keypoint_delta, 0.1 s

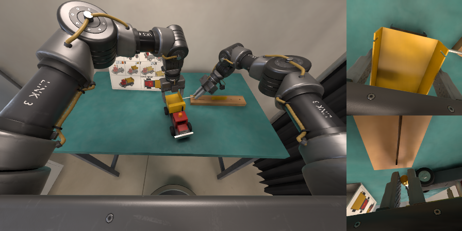R 137 476 522, -62 77 -17, 27 0 -96, 13. L -4 436 460, 0 100 0, 96 0 27, 83. Base. Head 0 52. Camera 534, 0 79 62, 100 0 0

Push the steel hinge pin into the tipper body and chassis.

R500500500503500488497500512 L500501500491500498510500503 B500500500
